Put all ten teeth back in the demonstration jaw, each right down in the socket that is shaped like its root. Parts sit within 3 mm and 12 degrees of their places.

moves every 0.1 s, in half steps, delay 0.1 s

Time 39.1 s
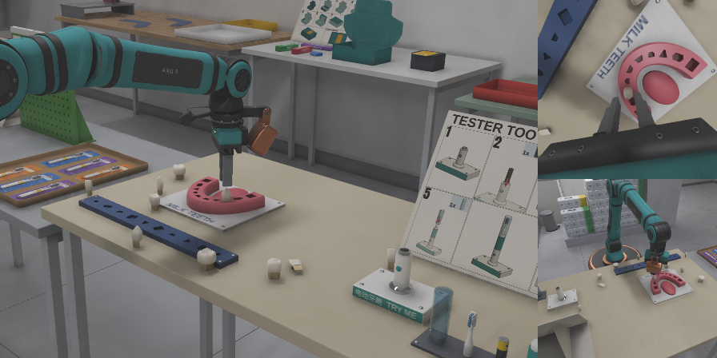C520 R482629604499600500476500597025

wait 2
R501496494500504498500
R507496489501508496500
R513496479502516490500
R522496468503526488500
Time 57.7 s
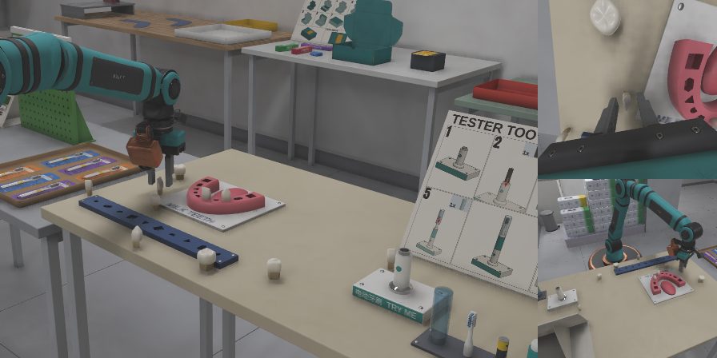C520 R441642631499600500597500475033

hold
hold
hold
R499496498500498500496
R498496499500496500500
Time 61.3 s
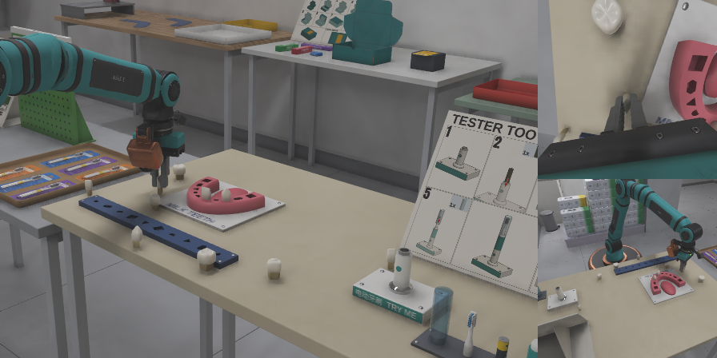C520 R441643631499600500597500477012

R502444493502496500500
R509430487502490500500
R520428479500482500500
R528436469500472500500
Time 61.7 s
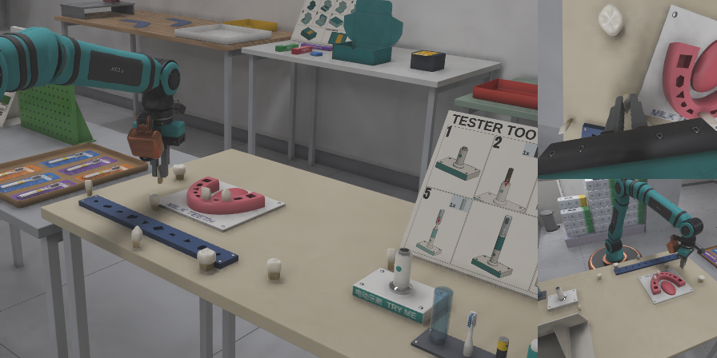C520 R442634630500600500598500480012

R538456462500464500500
R546472457500456498500
R550486453500454498500
R550494452500452498500
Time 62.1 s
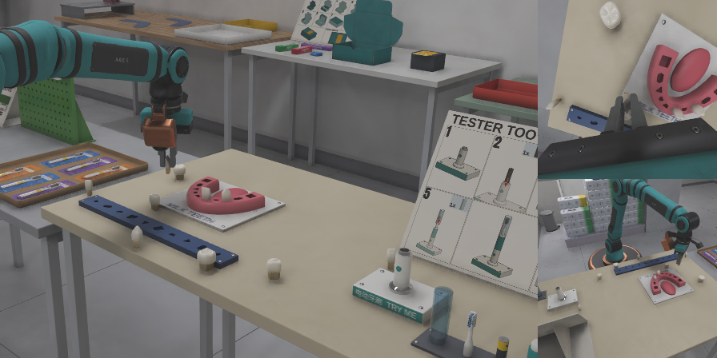C520 R448628625500600500600500500012

R552496452500452500500
R551496455500450500500
R550498454500450500500
R548500454500452500500
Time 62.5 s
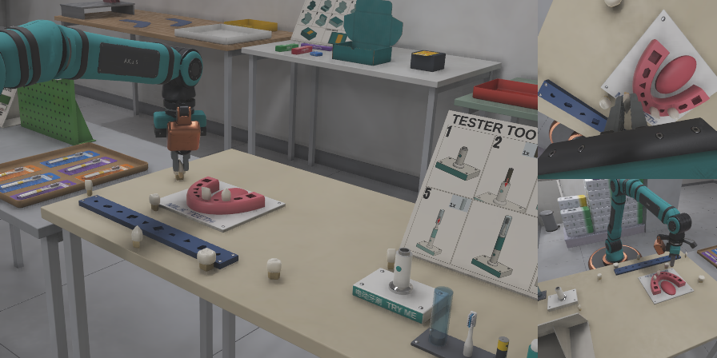C520 R456627618500600500596500527012

R546504456501456498500
R541510462501460498500
R530516470501470498500
R521520477500478500500
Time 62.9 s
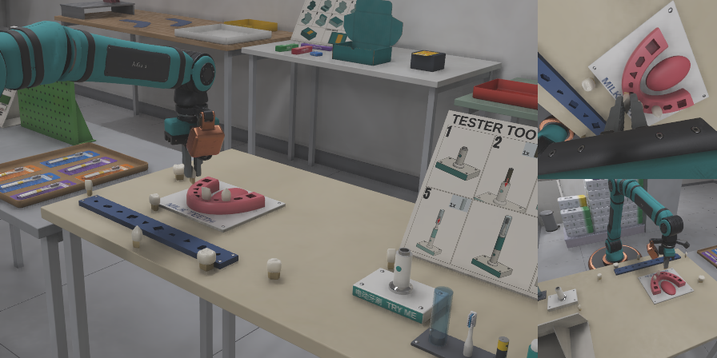C520 R463629611500600500587500550012

R513520487
R505518492
hold
hold
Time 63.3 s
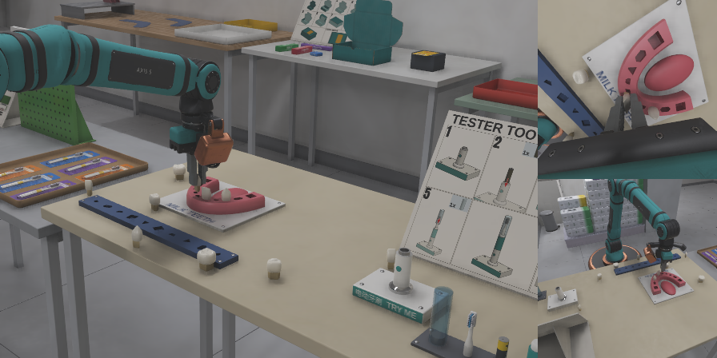C520 R466633609500600500583500556012

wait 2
R500498500
R502500501
R504502501
R503504499
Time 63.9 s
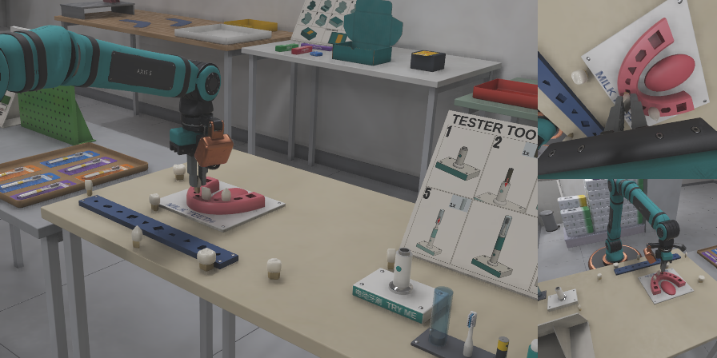C520 R466633609500600500583500556012

R501504498
R499504497
R499504497
R499504497
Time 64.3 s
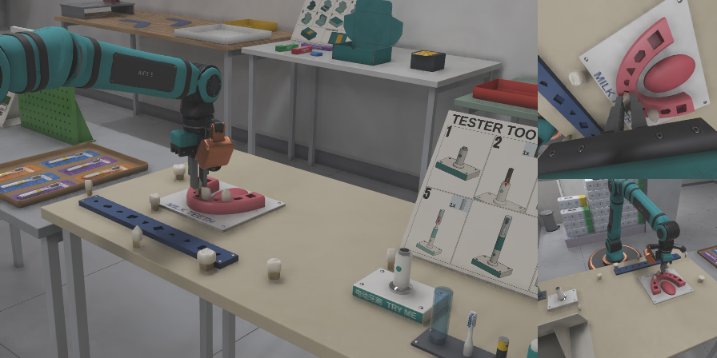C520 R466634610500600500583500556012

R499506497
R499506497
R499506497
R498506499
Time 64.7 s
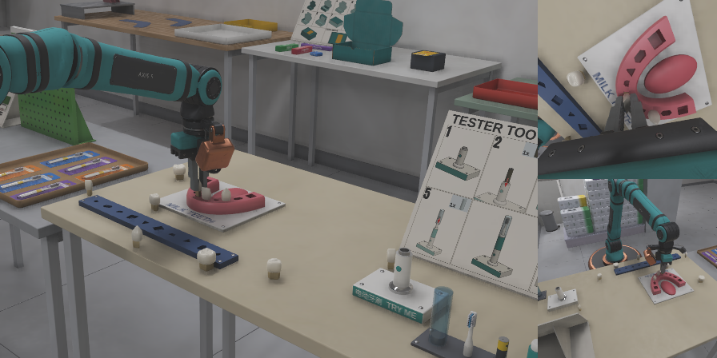C520 R466635610500600500583500556012

R498506499
R498506499
R499506497
R499506497
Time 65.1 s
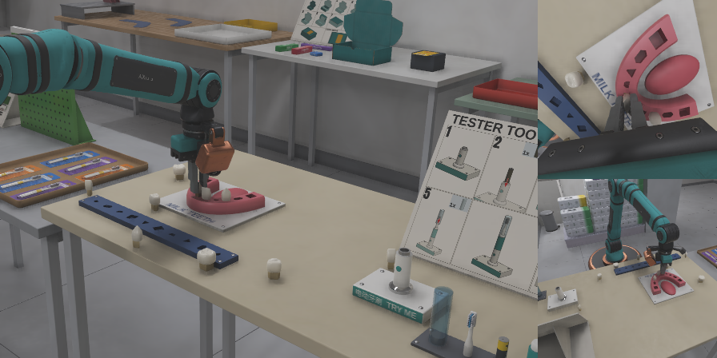C520 R466637610500600500583500556012

R501506498
R501504498
R501504498
R501504498
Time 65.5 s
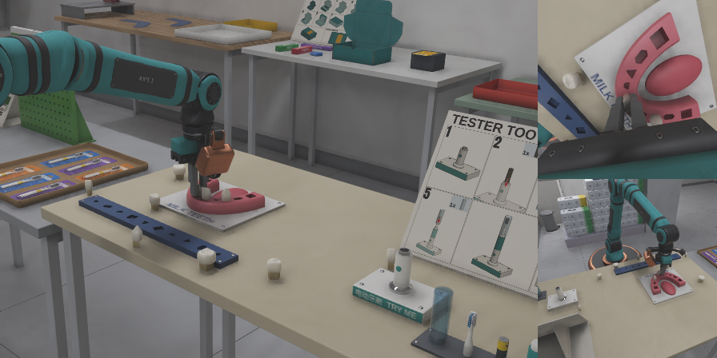C520 R466638610500600500583500556012

R501504498
R501502498
R499498497
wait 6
R499496497500500500509
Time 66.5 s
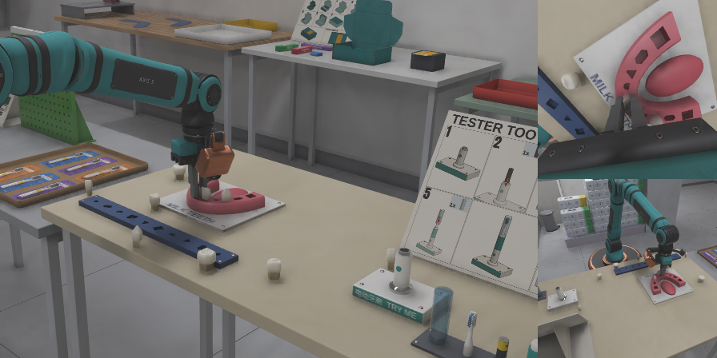C520 R466639610500600500583500556012

hold
hold
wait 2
R499488497
R499476497
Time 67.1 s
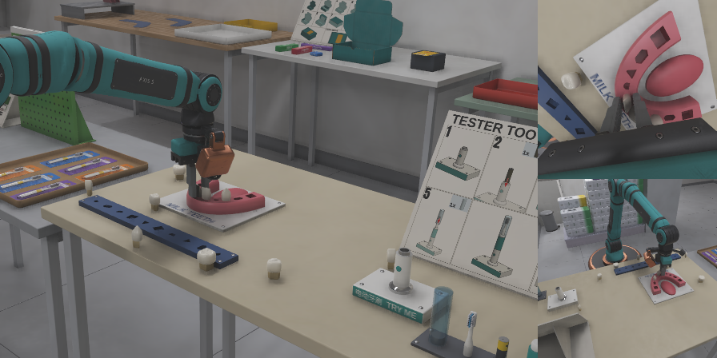C520 R466639610500600500583500556021

R499460497
R498450499
R498450499
R498456499
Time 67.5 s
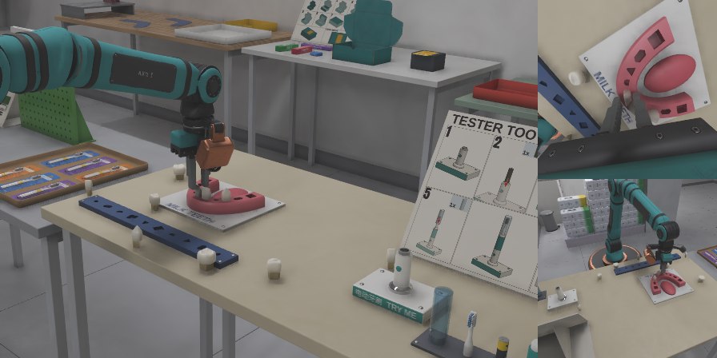C520 R466633610500600500583500556021

R499470497
hold
hold
hold
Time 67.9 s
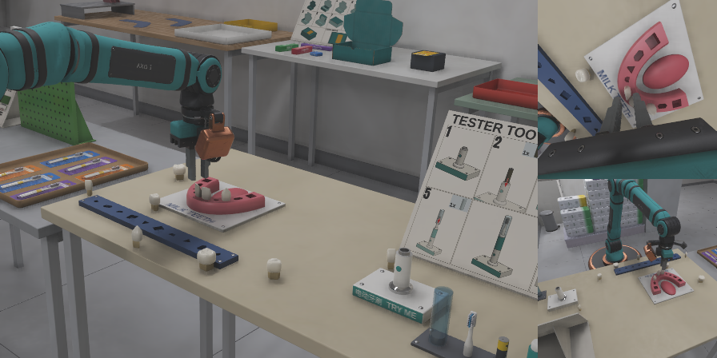C520 R466629610500600500583500556021

hold
R490494501500496500500
R479492503500492500500
R457490510500486500500
R436488514500478500504
R411490520500470500500
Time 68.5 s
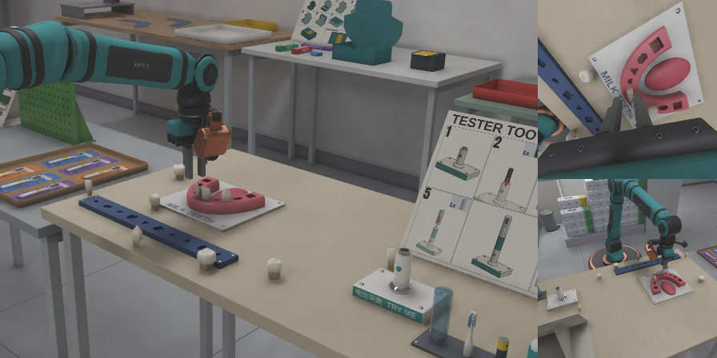C520 R463628610500600500581500559021

R395492525500462500505
R382494528500458500500
R378494533501458501503
R377496533501458501500
